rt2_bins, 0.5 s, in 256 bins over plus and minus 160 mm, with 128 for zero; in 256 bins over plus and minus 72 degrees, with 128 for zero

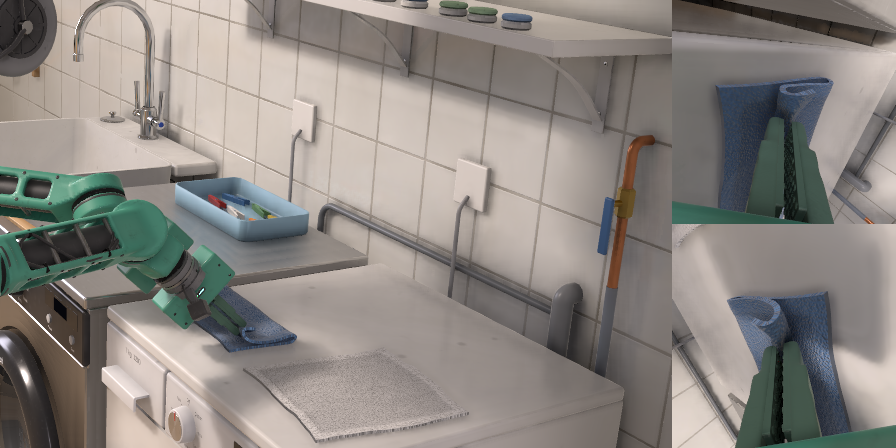R 402 -160 16, 71 -6 -70, -70 6 -72, 3. L 413 -8 17, 71 -6 -70, 69 -6 72, 4. Base. Camera -405 -1518 669, 56 78 -29, 82 -56 7

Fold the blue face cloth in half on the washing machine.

0 124 128 131 130 149 128 195 124 129 131 130 149 128 196 128 128 128
